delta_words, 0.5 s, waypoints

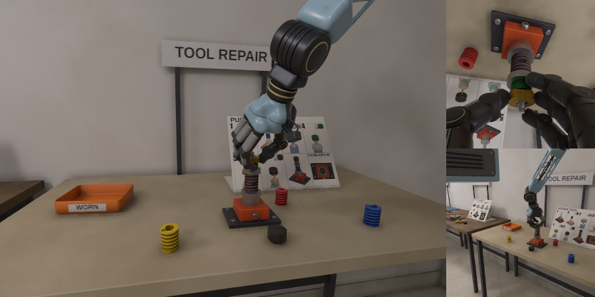R 83 128 591, -21 86 47, -93 -4 -35, 32, tips 0 -27 176, 30 16 177, 0 28 179, -30 13 176. Camera 1124, 0 18 98, 100 -1 0

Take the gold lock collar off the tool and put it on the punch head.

R left 1 up 36 near 2 tipaway 0 close 15t500511497i500498499m500490498r500499500
